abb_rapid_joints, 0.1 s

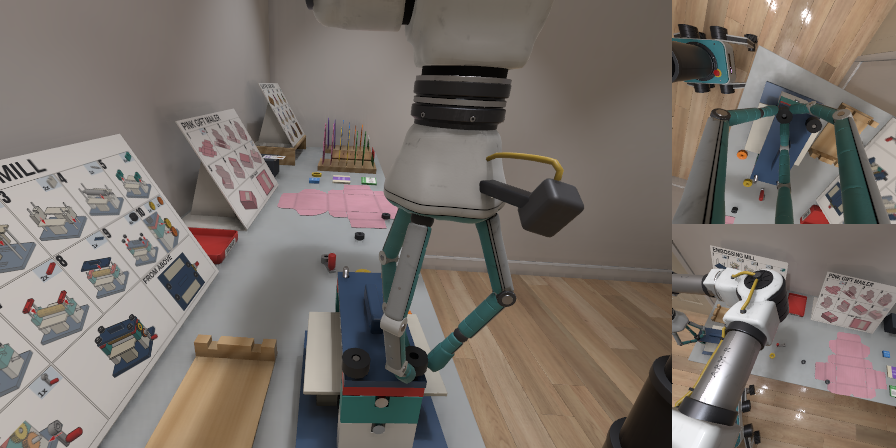R joints 83 34 -102 97 -98 75 -88, 472 -68 139, 0 1 -100, 89 -46 0, 19, tips 0 -16 198, 15 7 199, -13 9 199. Torso joints 466. Base. Camera 633 127 364, -35 -86 -38, -93 35 5
MoveAbsJ [83.2,34.1,-102.0,97.3,-98.2,74.8,-87.6], vmax, fine, tool0;
g_MoveTo 19.3;
Set_thumb [0.0,-16.1,198.4];
Set_index [14.7,6.8,198.9];
Set_middle [-13.3,8.7,198.6];
Set_torso [466.1];
Set_base [0.0,0.0,0.0];

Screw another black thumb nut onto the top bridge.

MoveAbsJ [82.0,34.4,-100.5,97.4,-99.2,75.7,-50.3], vmax, fine, tool0;
g_MoveTo 4.7;
Set_thumb [0.0,-4.4,194.6];
Set_index [-3.9,0.4,192.3];
Set_middle [1.8,-1.0,192.7];
Set_base [0.0,0.1,0.0];
